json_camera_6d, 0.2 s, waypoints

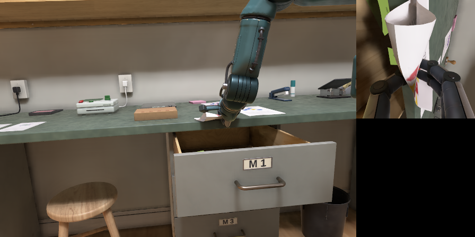R 151 -3 745, 1 30 95, -11 -95 30, 0, tips 0 -8 122, 10 7 122, -10 7 122. Camera 336, -5 -98 -18
{"arm": {"position": [0.151, -0.003, 0.745], "rotation": [-0.993, 0.111, -0.029, -0.114, -0.948, 0.297], "gripper": 0.000, "thumb": [0.000, -0.008, 0.122], "index": [0.010, 0.007, 0.122], "middle": [-0.010, 0.007, 0.122]}}

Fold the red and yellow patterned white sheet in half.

{"arm": {"position": [0.151, -0.015, 0.746], "rotation": [-0.994, 0.102, -0.031, -0.106, -0.946, 0.306], "gripper": 0.000, "thumb": [0.000, -0.002, 0.119], "index": [0.010, 0.002, 0.121], "middle": [-0.010, 0.002, 0.120]}}
